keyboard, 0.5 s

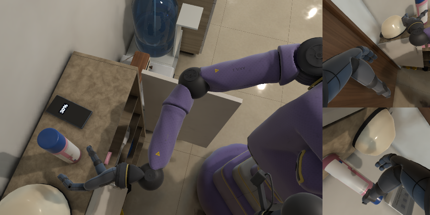R -211 705 122, -78 0 63, -63 1 -78, 83, tips 17 -9 105, 26 90 106, 7 90 106. L 135 590 -40, 0 100 0, 87 0 49, 83, tips 17 11 104, 26 -92 107, 7 -92 107. Camera 1841, 2 93 38, 100 -2 0

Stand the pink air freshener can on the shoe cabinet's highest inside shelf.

R> a46 f1 w38 x5 thumb 0 4 1 index 0 -5 0 middle 0 -5 0
